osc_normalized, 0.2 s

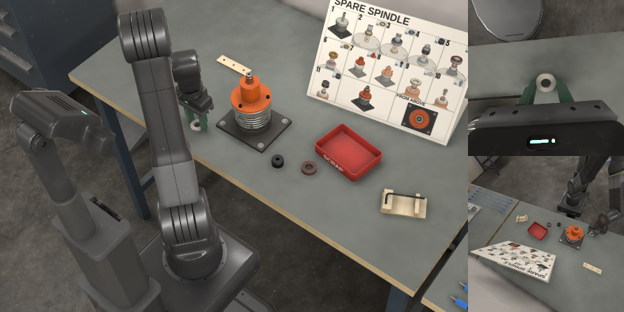R 367 257 15, 0 0 -100, 0 100 0, 40. Base. Camera -405 -671 1349, 43 45 -78, 64 -77 -9

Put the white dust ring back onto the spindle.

[-0.004, -0.001, -0.004, 0.000, 0.000, 0.000, 0.45, 0.000, 0.000, 0.000]
